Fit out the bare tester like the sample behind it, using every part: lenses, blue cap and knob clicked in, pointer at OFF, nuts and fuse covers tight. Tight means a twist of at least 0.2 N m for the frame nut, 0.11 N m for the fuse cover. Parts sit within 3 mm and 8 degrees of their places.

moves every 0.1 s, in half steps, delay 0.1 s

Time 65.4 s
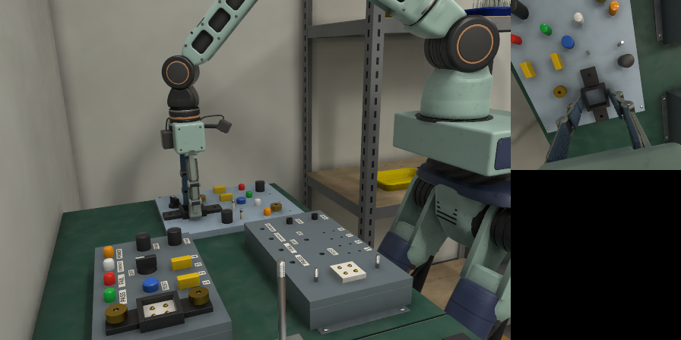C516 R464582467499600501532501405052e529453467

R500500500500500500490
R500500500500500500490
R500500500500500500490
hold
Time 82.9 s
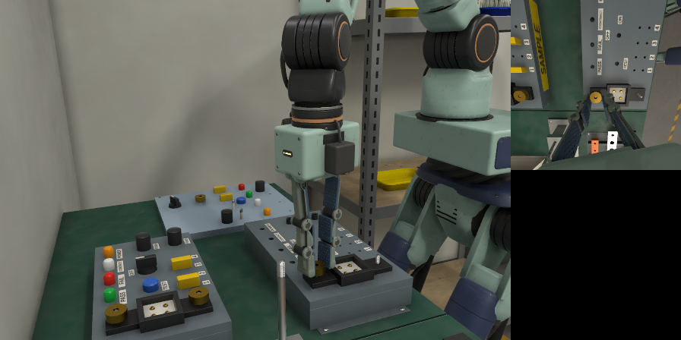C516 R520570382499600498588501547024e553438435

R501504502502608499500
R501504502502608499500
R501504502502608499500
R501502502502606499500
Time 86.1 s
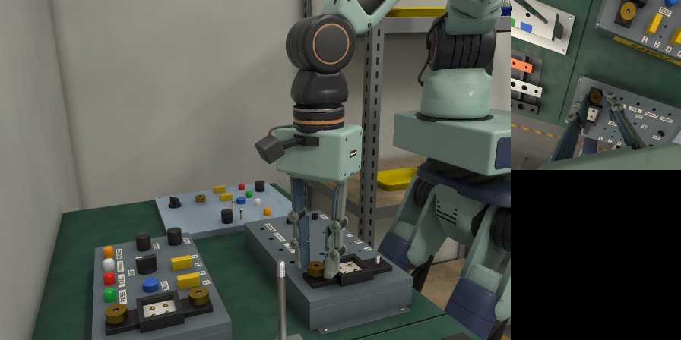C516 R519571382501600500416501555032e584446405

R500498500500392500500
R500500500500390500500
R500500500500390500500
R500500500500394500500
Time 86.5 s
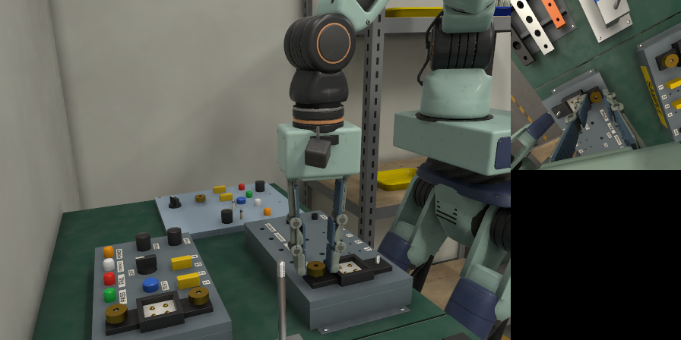C516 R519571381500600501402501478032e578442411

R500500500500392500500
R500500500499390498500
R500498500499390498500
R498498501500394500500
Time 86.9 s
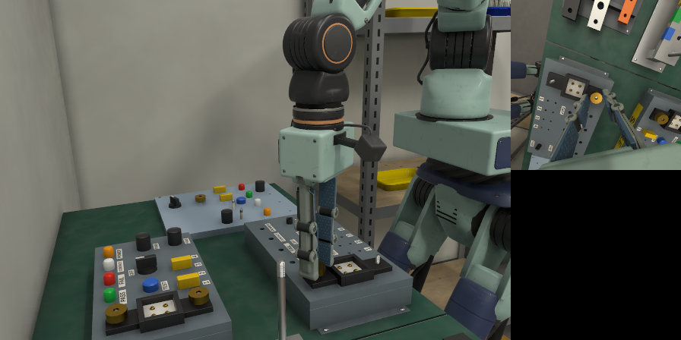C516 R520571381500600501449501414032e572439417

R500498500500394500500
R502500499500392500500
R500500500500394500500
R500500500500392500500e478500520
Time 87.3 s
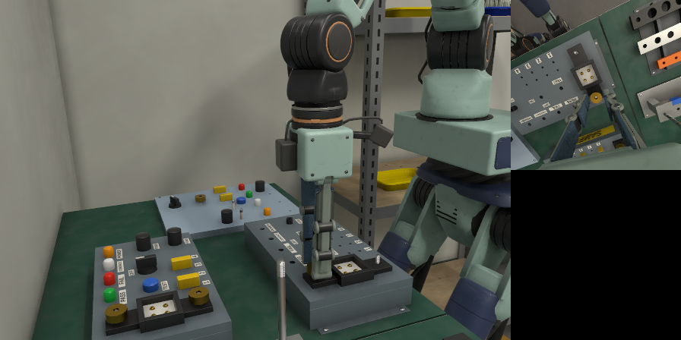C516 R520571381499600501527501404032e566438423

R500500500500392500500
R500500500500394500500
R498500501500390500500
R498500501500392500500
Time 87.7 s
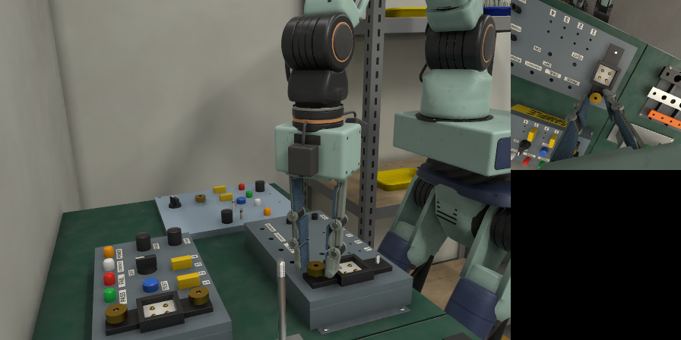C516 R521571381499600500588501453032e561438428

R500500500500394500500
R500500500500392500500
R500500500502392499500
R500500500502394499500
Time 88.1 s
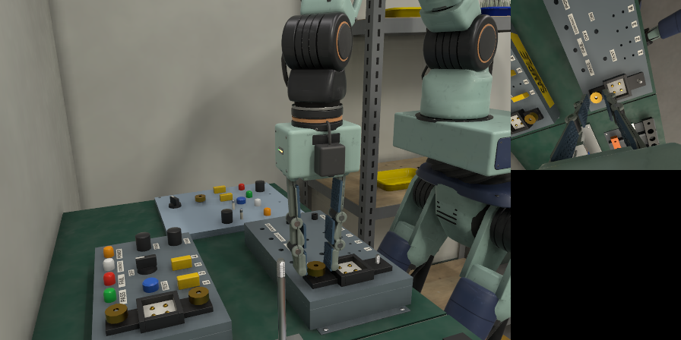C516 R520570382499600499594501533032e554438433

R502500499500390500500
R500500500500390500500
R500500500499394498500
R500500500499396498500
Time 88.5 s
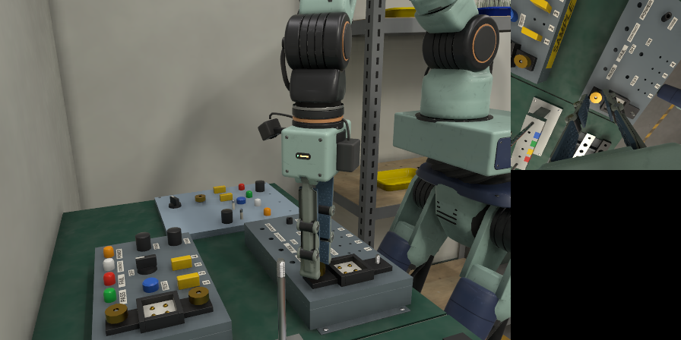C516 R520570382500600499549501587032e549440438

R500498500500394500500
R502500499500392500500
R502500499500406500500
R501500502500422500500
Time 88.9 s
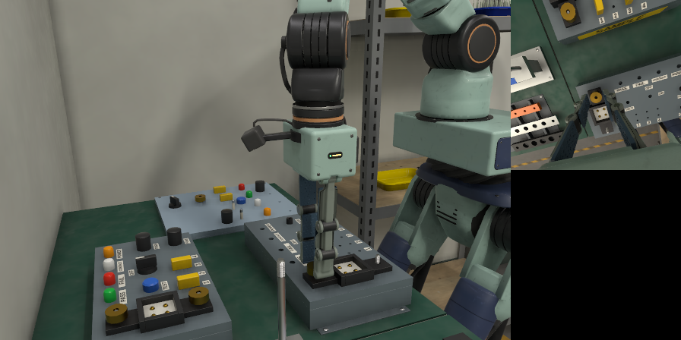C516 R519570382501600500462501593032e542443444

R500500500500456500500
R498500501500486500500
hold
hold
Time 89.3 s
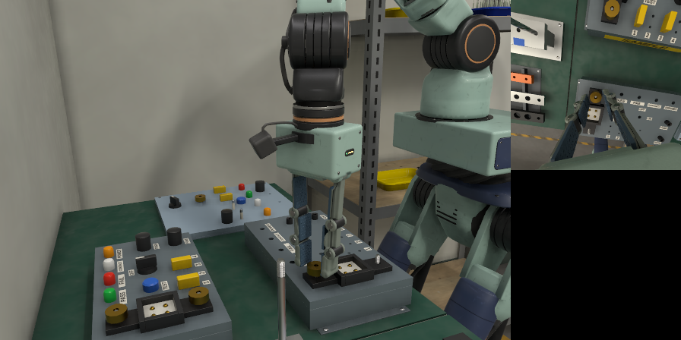C516 R519570382501600500431500573032e540445447

hold
R500500500499500498468
hold
R500500500500500500500
hold
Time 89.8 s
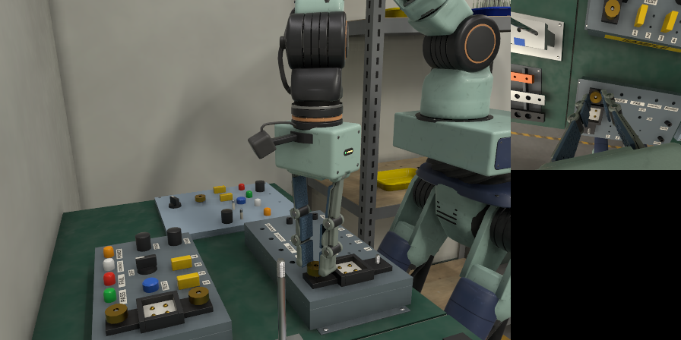C516 R519570382501600500431501573025e539445447

hold
hold
R500500500500518500500
R500500500500548500500
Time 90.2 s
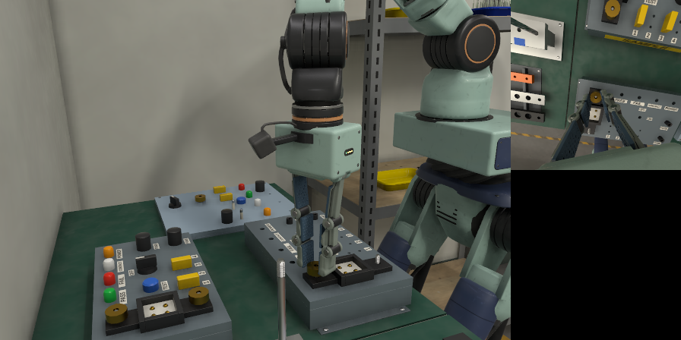C516 R519570382501600500431501573024e540445447

R500500500500574500500
R500500500500596500500e530482473
R500500500500606500500
R501500502500608500500
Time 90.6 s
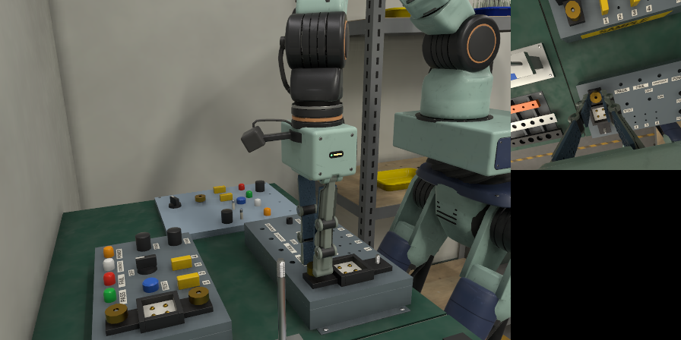C516 R519570382501600499476501597024e544442443

R501500502500608500500
R500500500500608500500
R500500500503606501500
R500500500503608501500
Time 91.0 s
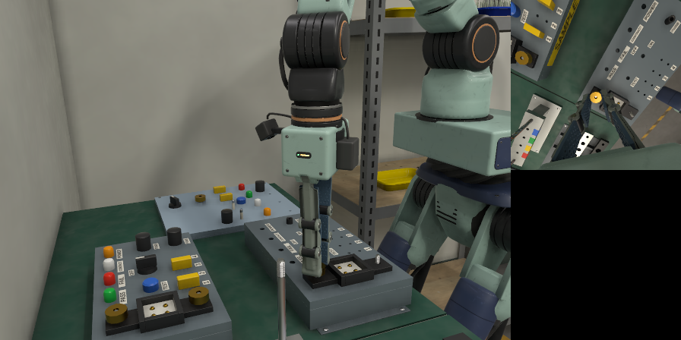C516 R520570382500600498554501584024e550439438

R501500502500608500500
R501502502500610500500
R501502502502608499500
R501502502502608499500
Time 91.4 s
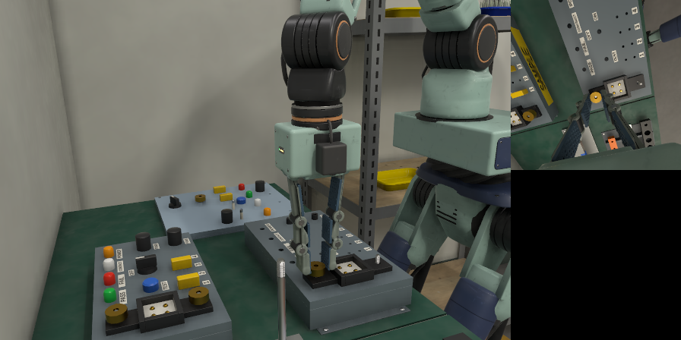C516 R521570382499600499598501518024e556438432

R501502502500606500500
R501502502500608500500
R501502502502610499500
R501502502502610499500
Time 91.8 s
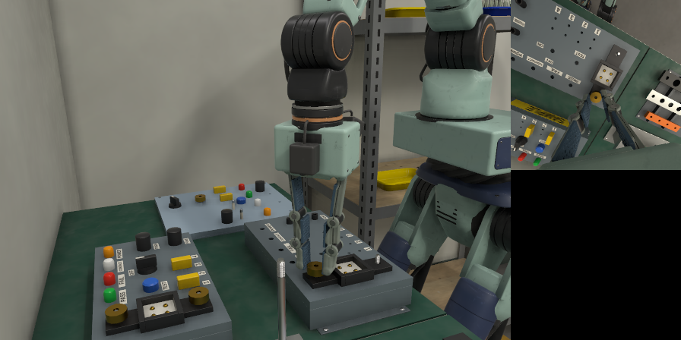C516 R521570381499600500581501441024e561437427

R501502502500608500500
R501500502500606500500
R501500502500606500500
R501500502500608500500
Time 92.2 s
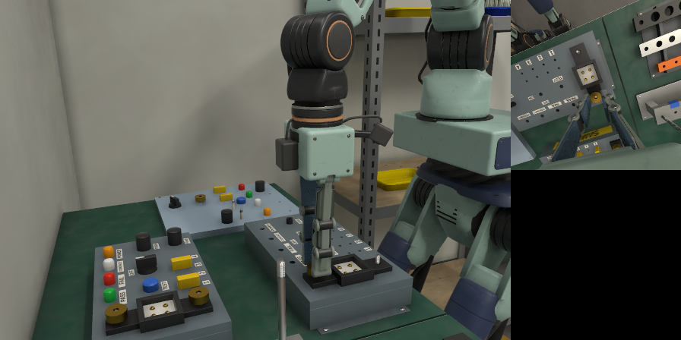C516 R520570381499600501512501401024e567438422

R500502500500608500500e533510469
R501502502500610500500
R501502502500606500500
R501502502500608500500
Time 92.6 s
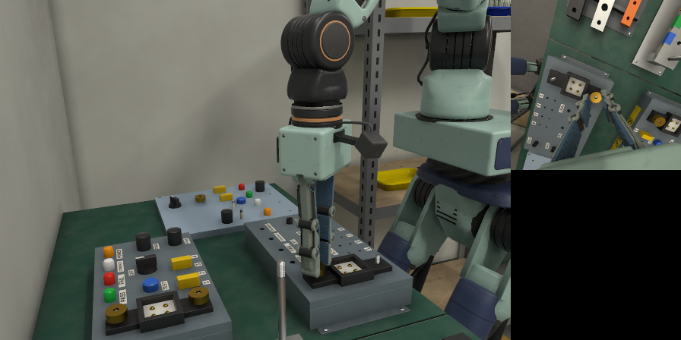C516 R520570381500600501436501423024e573439416

R501502502502606499500
R501502502502610499500
R501502502502608499500
R501502502502608499500
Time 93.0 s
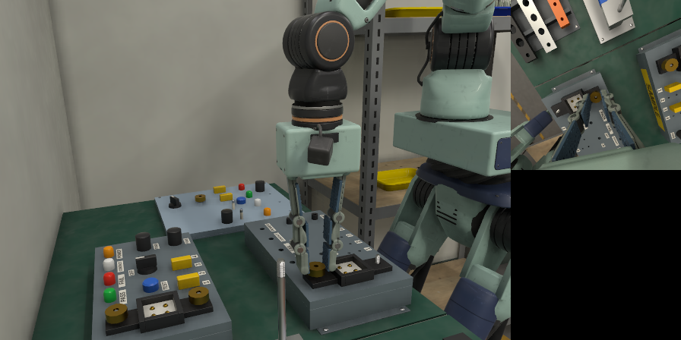C516 R519570381501600500401501484024e579442411

R501500502502598499500
R501500502502586499500
R501500502502562499500
R501500502500528500500
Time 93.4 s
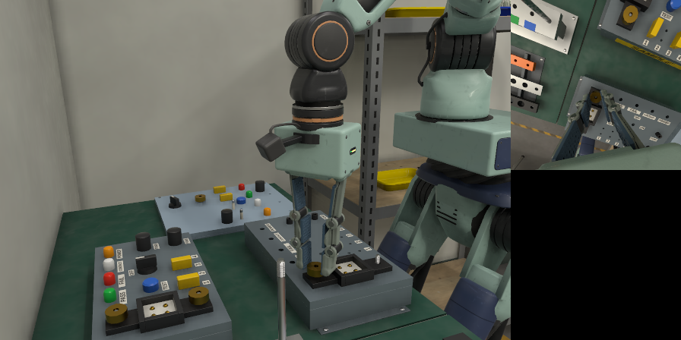C516 R519570382501600499423501564024e585446405

hold
hold
R501500502502498499515
R501500502502498499508
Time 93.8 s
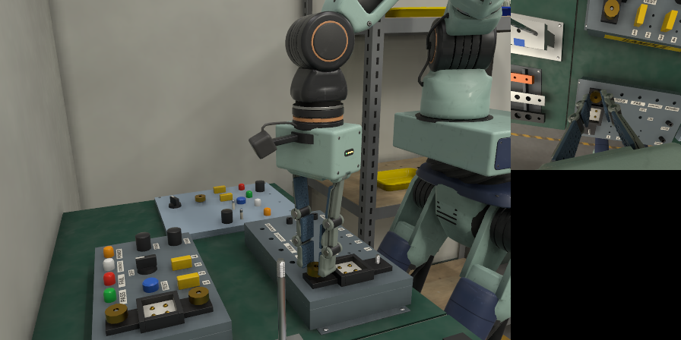C516 R519570382501600499432501573024e586446405

hold
hold
R499500498500482500500
R499500498500452500500
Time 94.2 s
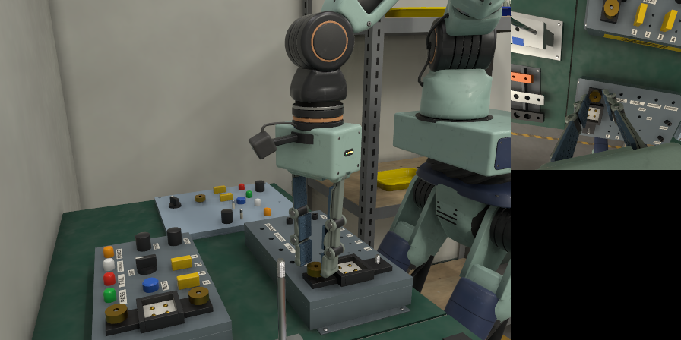C516 R519570382501600500431501573032e586447404

R500500500500424500500
R500500500500406500500
R500500500500396500500
R500500500500392500500
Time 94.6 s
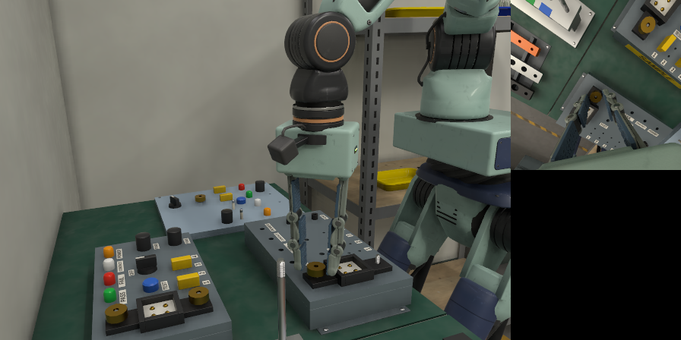C516 R519570382501600501404501529032e582444408

R500500500499392498500e475486523
R499498498499392498500
R500500500500392500500
R500500500500392500500
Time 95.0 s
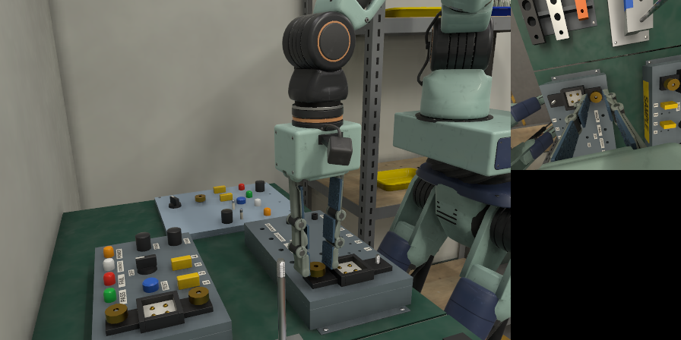C516 R519570381501600501413501450032e576441413

R500500500499390498500
R500500500499394498500
R500500500500394500500
R502500499500392500500
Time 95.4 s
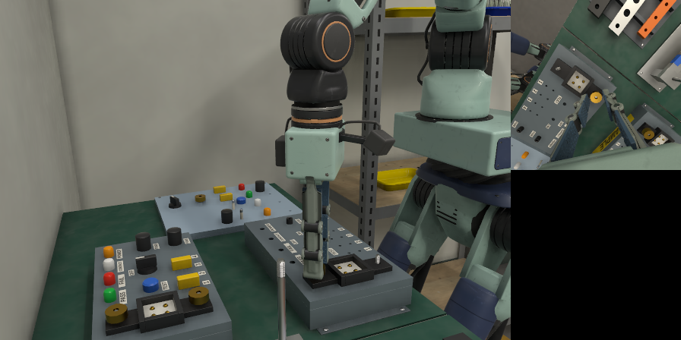C516 R520570381500600501477501403032e570439419

R502500499500394500500
R498500501500394500500
R499500503499390498500
R500500500499392498500
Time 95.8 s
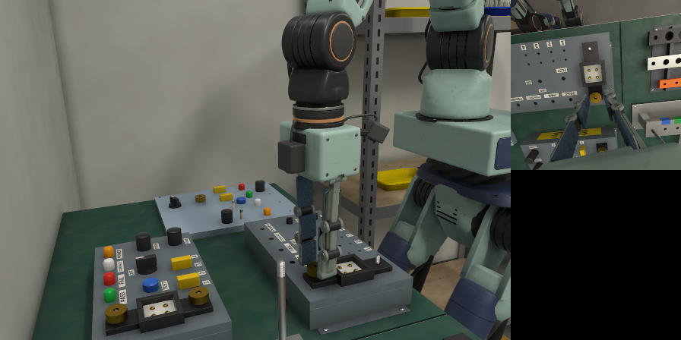C516 R521570381499600501555501416032e564438424

R500500500500392500500
R500500500500392500500
R501500502500394500500
R500500500500392500500
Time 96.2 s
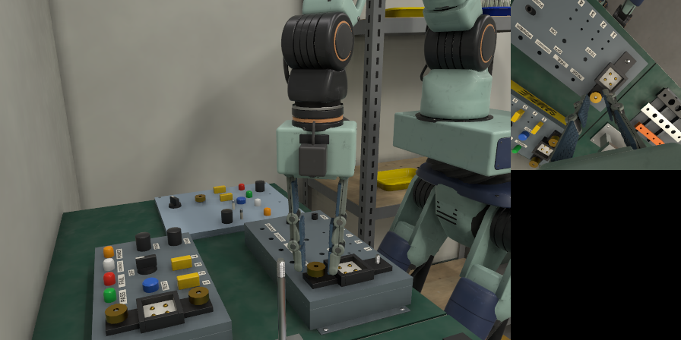C516 R521570382499600500598501483032e558438430

R502500499500392500500
R500500500500392500500
R500500500500394500500
R500500500500394500500e478508520
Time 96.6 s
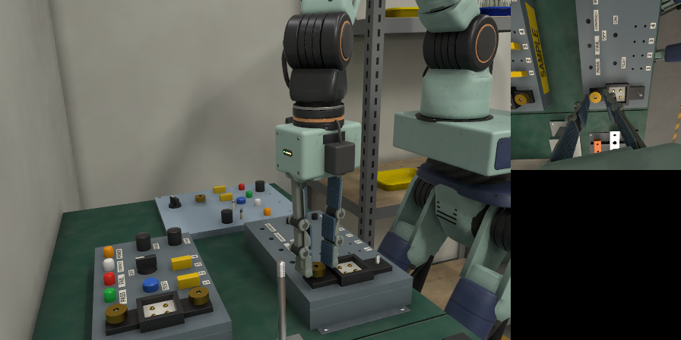C516 R521570382499600499586501552032e552439435

R500500500500394500500
R500500500500392500500
R498500501500394500500
R500500500500392500500
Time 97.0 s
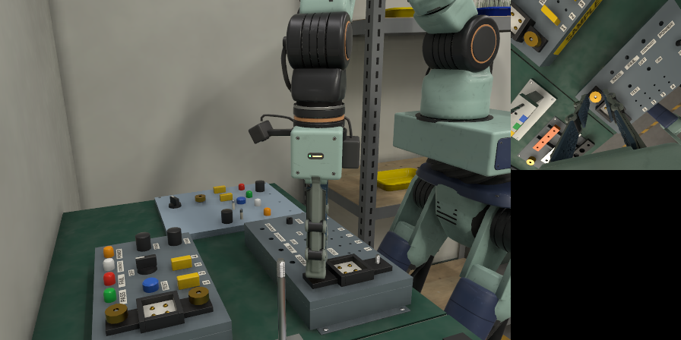C516 R520570382500600499512501599032e547441440

R500500500500400500500
R500500500500412500500
R500500500500440500500
R500500500499472498500
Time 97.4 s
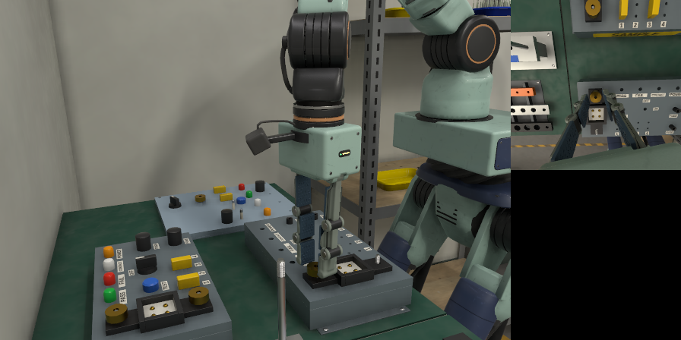C516 R519570382500600499441501581032e541444446

hold
R500500500500500500500
hold
hold
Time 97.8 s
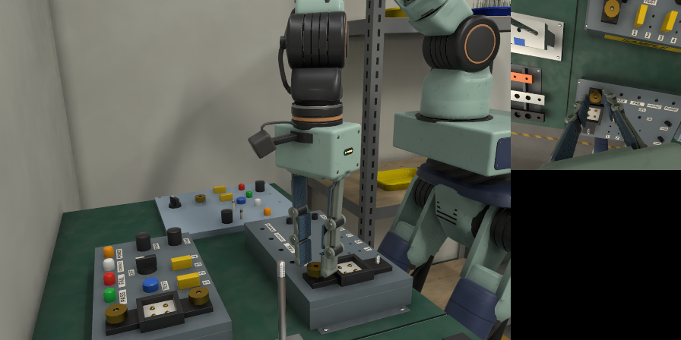C516 R519570382501600499431501573032e540444447

hold
R499502498
R501502497500500500468
hold
hold
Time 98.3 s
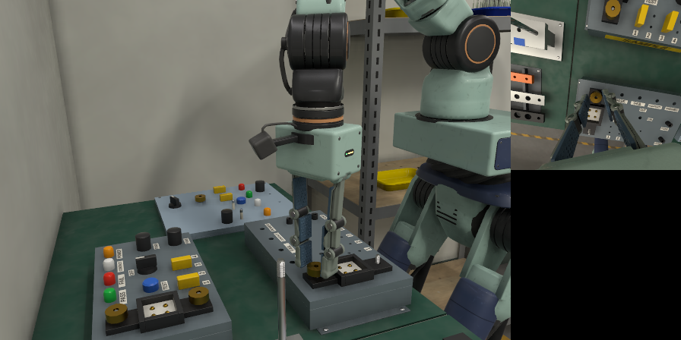C516 R519570382501600499431501573028e540445447

hold
hold
hold
R502500499500506500500
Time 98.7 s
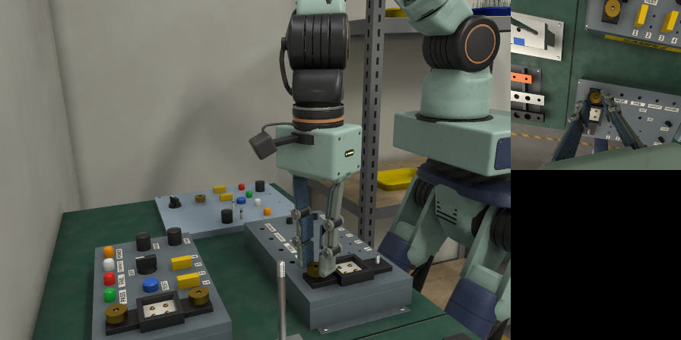C516 R519570382501600500431501573024e540445446

R502500499500532500500
R502500499500562500500
R502500499500588500500
R502500499500604500500
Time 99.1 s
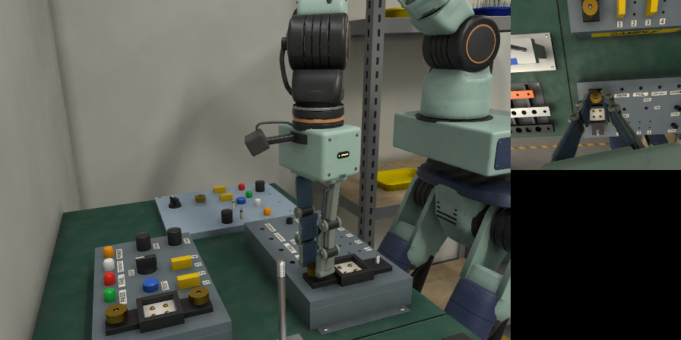C516 R519570382500600499457501590024e542443445

R502500499500608500500
R502500499500606500500
R502500499500608500500
R502500499500608500500
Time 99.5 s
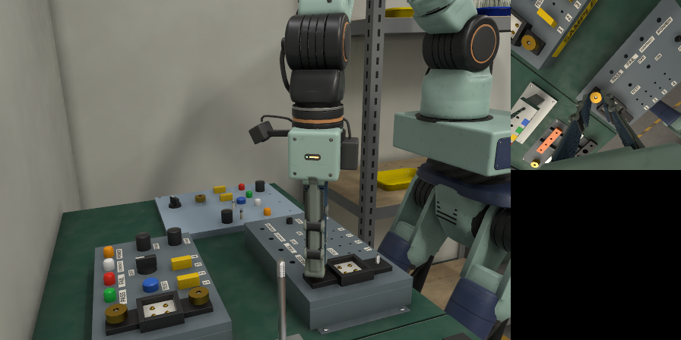C516 R520571382500600499535501594024e547441440

R502500499500610500500
R502500499500608500500
R502500499500608500500
R502500499500608500500
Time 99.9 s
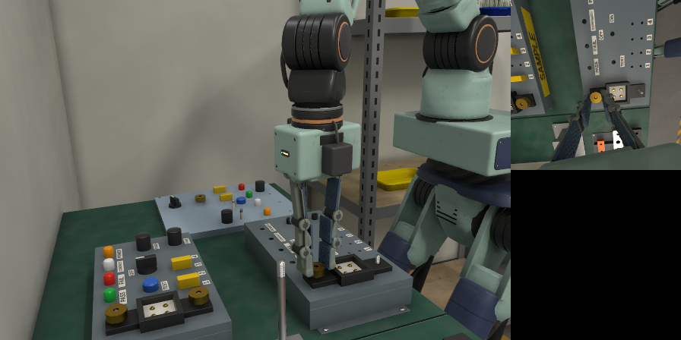C516 R520571382499600499592501538024e553439434

R502500499500610500500e533494469
R502500499500608500500
R502500499500608500500
R502500499500608500500
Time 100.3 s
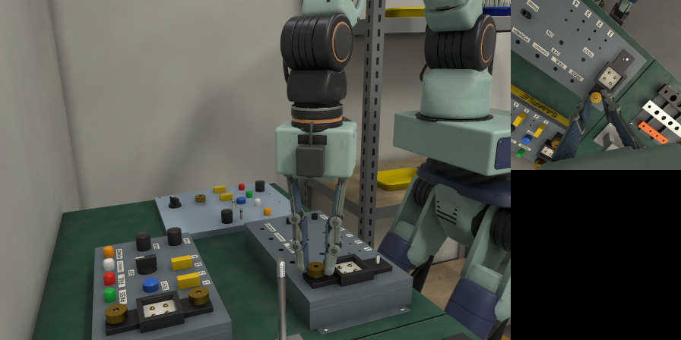C516 R521571381499600500591501459024e559438428

R502500499500610500500
R502500499500608500500
R502500499500610500500
R502500499500606500500
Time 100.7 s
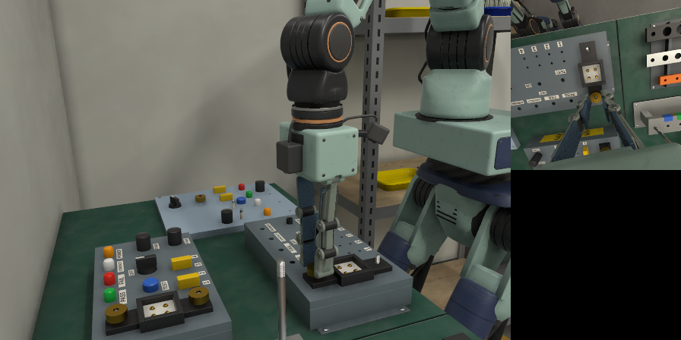C516 R520571381499600501532501405024e565438423

R502500499500608500500
R502500499500608500500
R502500499500608500500
R502500499500610500500
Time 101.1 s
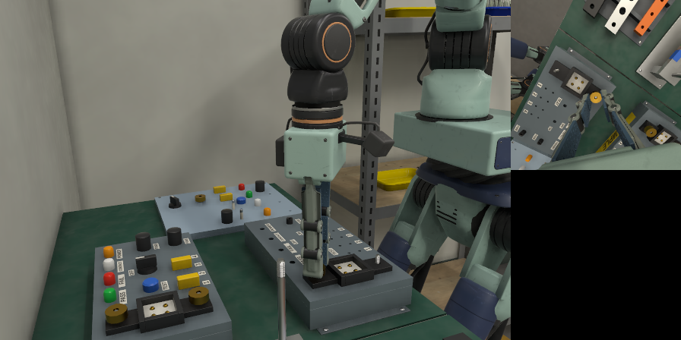C516 R520571381500600501453501412024e571439418

R502500499500606500500
R502500499500606500500
R502500499500606500500
R502500499500608500500
